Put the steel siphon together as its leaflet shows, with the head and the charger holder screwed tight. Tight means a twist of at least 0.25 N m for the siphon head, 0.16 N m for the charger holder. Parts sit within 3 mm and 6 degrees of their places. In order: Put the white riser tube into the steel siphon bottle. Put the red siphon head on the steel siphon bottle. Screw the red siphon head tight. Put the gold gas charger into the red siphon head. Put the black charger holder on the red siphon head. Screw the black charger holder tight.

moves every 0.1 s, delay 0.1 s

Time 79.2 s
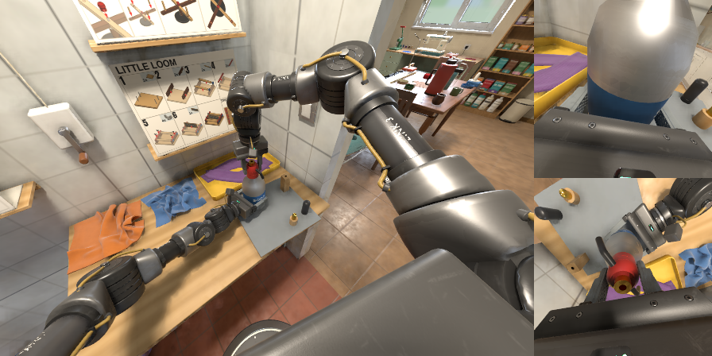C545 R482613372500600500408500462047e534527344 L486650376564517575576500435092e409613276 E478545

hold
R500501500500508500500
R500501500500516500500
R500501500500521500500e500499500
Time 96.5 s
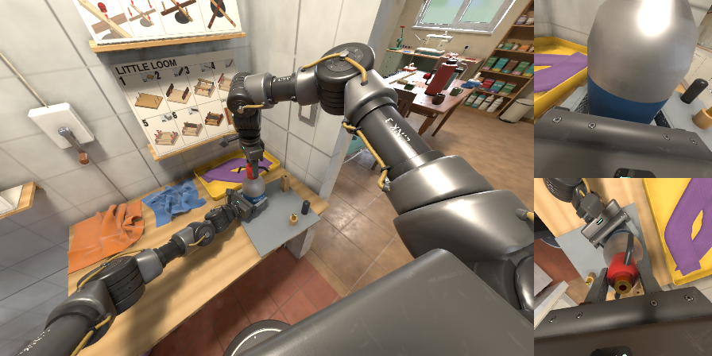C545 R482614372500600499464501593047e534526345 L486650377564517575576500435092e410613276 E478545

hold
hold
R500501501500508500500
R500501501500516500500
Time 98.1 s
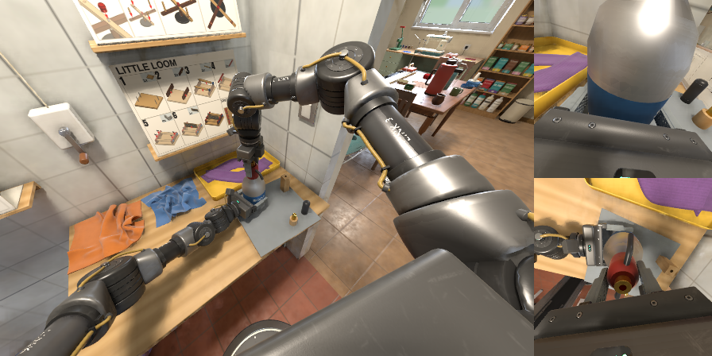C545 R482614372500600500539500592047e534527345 L486650377564517575576500435092e409613276 E478545

R499501500500508500500
R499501500500516500500
R499501500500521500500
R500501500500522500500e500499500
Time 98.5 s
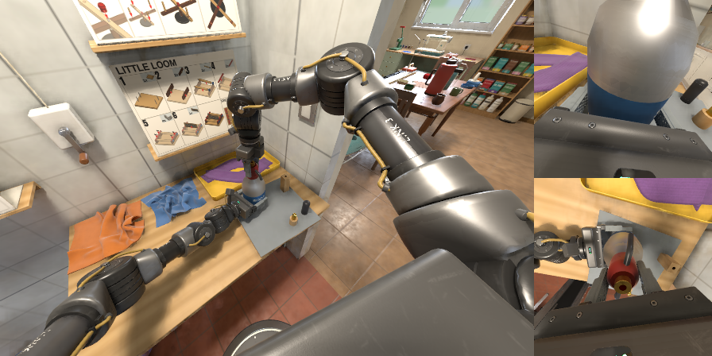C545 R482614372500600500551500586047e535528345 L486650376564517575576500435092e409613276 E478545

R500501501500523500500e498494498
R499501501500523500500
R499501501500522500500
R499501501500522500500
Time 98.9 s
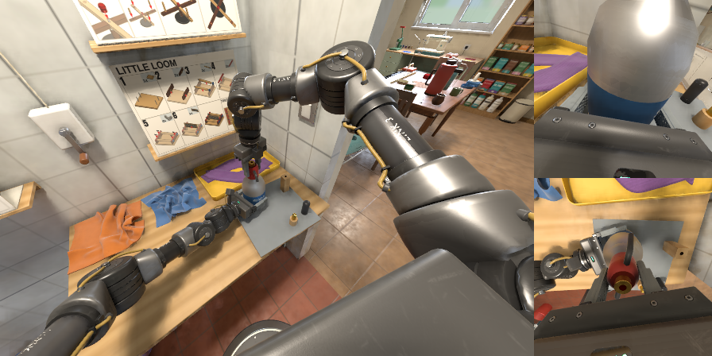C545 R482614372500600500574500567047e535527345 L486650377564517575576500435092e410613276 E478545

R499501501500522500500
R499501501500521500500
R499501500500514500500
hold
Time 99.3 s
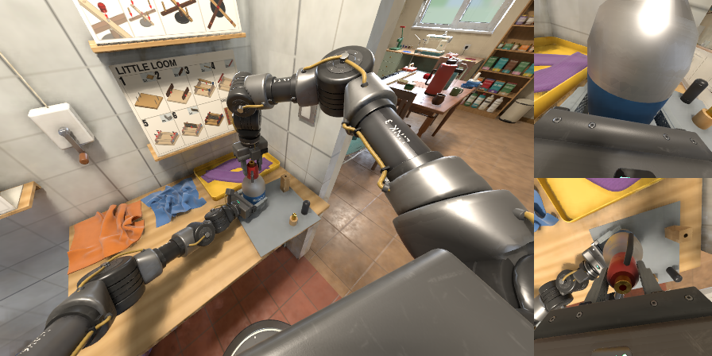C545 R482614372500600500590500544047e535529345 L486650377564517575576500435092e409613276 E478545

hold
hold
R499501501500507500500
R499501500500515500500e499497499
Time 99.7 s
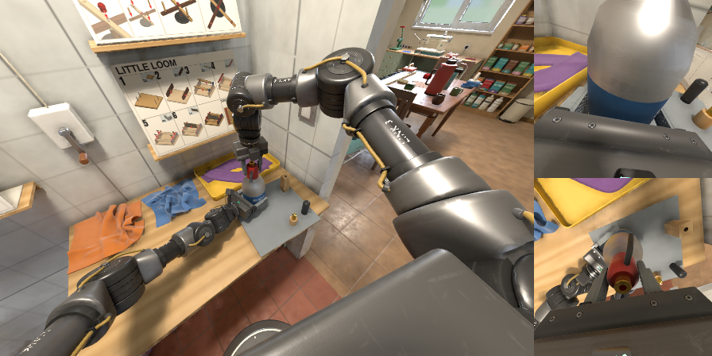C545 R482614372500600500592500540047e535529345 L486650376564517575576500435092e409613276 E478545

R499501500500520500500
R499501500500519500500e499497499
R499501500500512500500
R499500500500505500500
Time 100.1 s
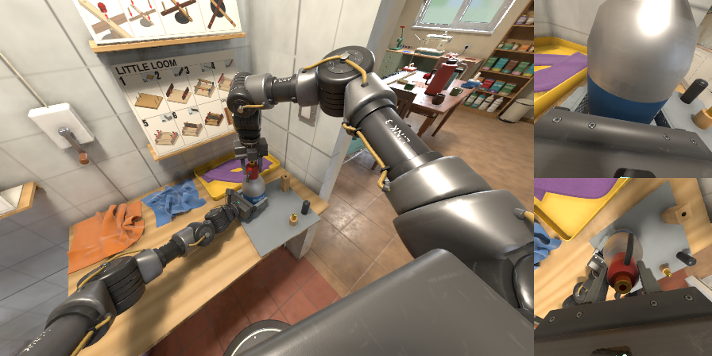C545 R482614372500600500599500517047e535528345 L486650376564517575576500435092e409613276 E478545

hold
hold
R500501500500500500518
hold
hold
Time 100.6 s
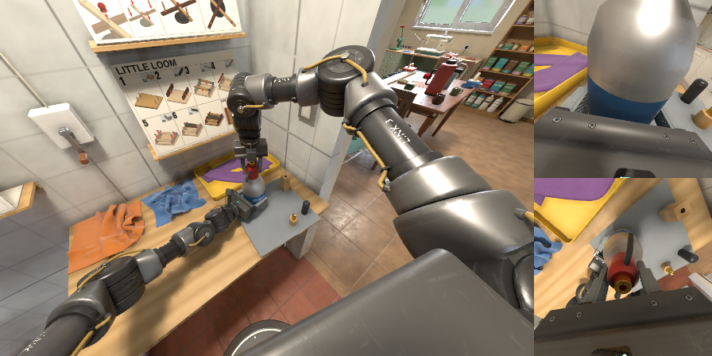C545 R482614372500600500599500516052e535528345 L486650376564517575576500435092e409613276 E478545

hold
R500500501
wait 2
R500499500
R500496500500498500500
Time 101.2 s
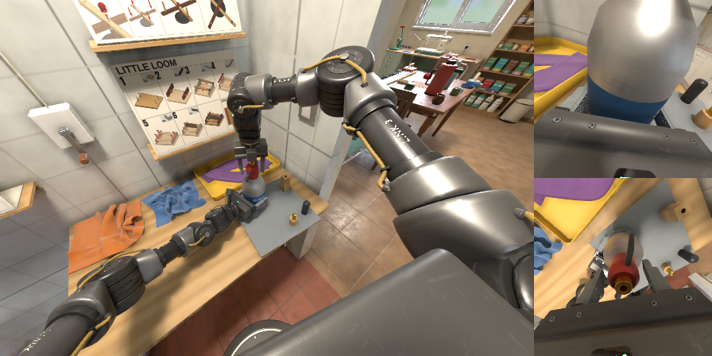C545 R482614372500600500599500516065e535528345 L486650376564517575576500435092e410613276 E478545

R500492500500496500500
R500487500500492500500
R500482500500486500500
R500480501500481500500
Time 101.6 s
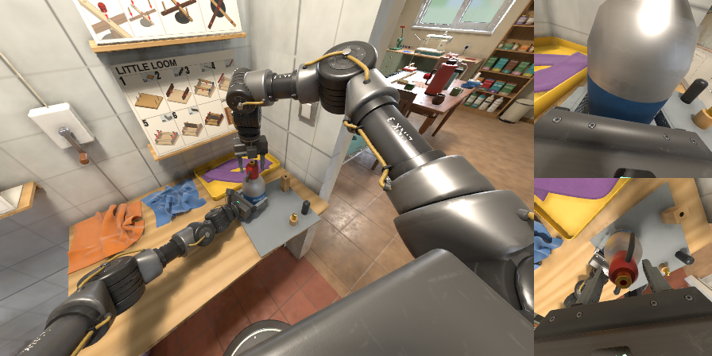C545 R482610372500600500597500526065e535525344 L486650376564517575576500435092e410613276 E478545

R500483500500479500500
R500488501500471500500
R500494500500457500500e497486494
R500498501500444500500e496485493
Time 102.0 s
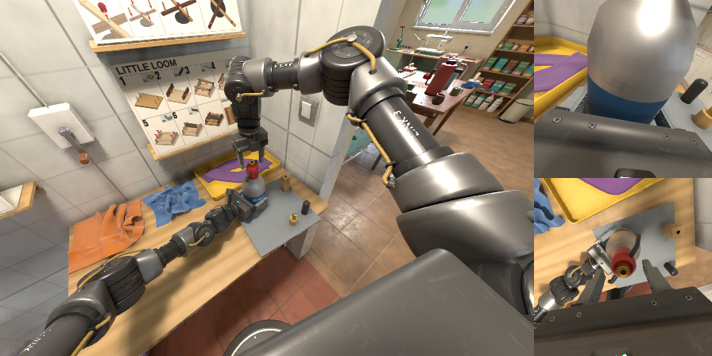C545 R482605372500600500579500561065e535520342 L486650376564517575576500435092e410613276 E478545

R500500500500439500500
R500500500500439500500
R500500500500439500500
R500500500500439500500e498496498
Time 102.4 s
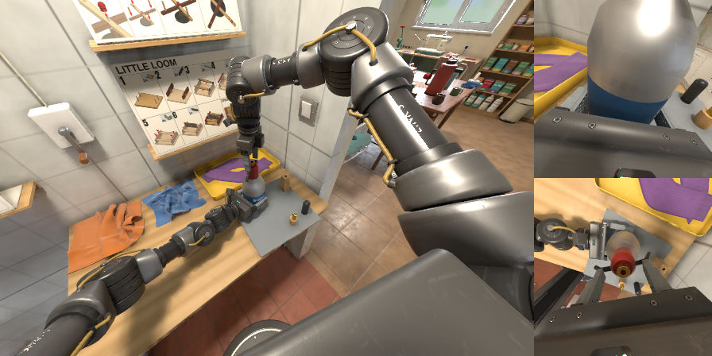C545 R482604372500600500511500599065e533515340 L486650376564517575576500435092e409613276 E478545

R500501501500438500500
R500501501500439500500e501502501
R500500500500439500500e501502501
R501500500500439500500e502502502
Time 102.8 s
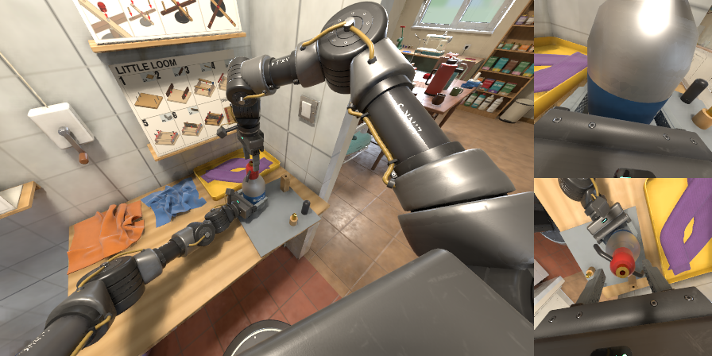C545 R482605372500600500443500582065e533515340 L486650376564517575576500435092e409613276 E478545

R500500500500438500500e501500500
R500500500500439500500
R500500500500438500500e500500500
R500500500500439500500
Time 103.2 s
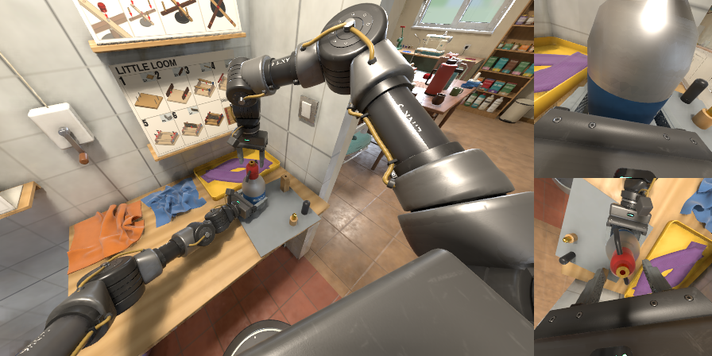C545 R482605372500600500400500505065e533515340 L486650376564517575576500435092e410613276 E478545

R500501500500438500500e501502501
R500500500500439500500e501501500
R500500501500438500500e502502501
R500500501500438500500e501500500
